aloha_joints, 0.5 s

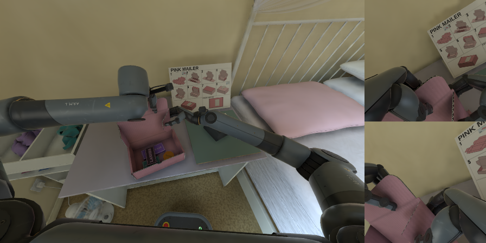R joints 44 45 -56 107 107 -20 34, 519 103 936, -40 88 -26, 91 41 -1, 33, tips 16 20 124, 26 69 125, 6 70 125, -15 69 121. L joints 66 76 -62 139 53 -87 102, 516 144 1007, 4 -10 -99, -94 -34 -1, 0, tips 17 -38 123, 24 -52 124, 6 -50 124, -13 -48 120. Torso joints 609. Base. Head 3 48. Camera 129 4 1363, 67 3 -74, 5 -100 0
[1.151, 1.326, -1.089, 2.428, 0.924, -1.522, 1.772, 0.00, 0.017, -0.038, 0.123, 0.024, -0.052, 0.124, 0.006, -0.050, 0.124, -0.013, -0.048, 0.120, 0.766, 0.792, -0.974, 1.866, 1.868, -0.348, 0.601, 0.34, 0.016, 0.020, 0.124, 0.026, 0.069, 0.125, 0.006, 0.070, 0.125, -0.015, 0.069, 0.121, 0.609, 0.000, 0.000, 0.000, 0.052, 0.839]

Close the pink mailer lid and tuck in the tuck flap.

[1.154, 1.323, -1.089, 2.426, 0.926, -1.527, 1.773, 0.00, 0.023, -0.072, 0.105, 0.023, -0.035, 0.116, 0.006, -0.038, 0.116, -0.013, -0.043, 0.117, 0.791, 0.774, -1.004, 1.856, 1.837, -0.323, 0.635, 0.22, 0.017, 0.030, 0.122, 0.026, 0.067, 0.124, 0.006, 0.069, 0.124, -0.015, 0.068, 0.120, 0.610, 0.000, 0.000, 0.000, 0.055, 0.838]
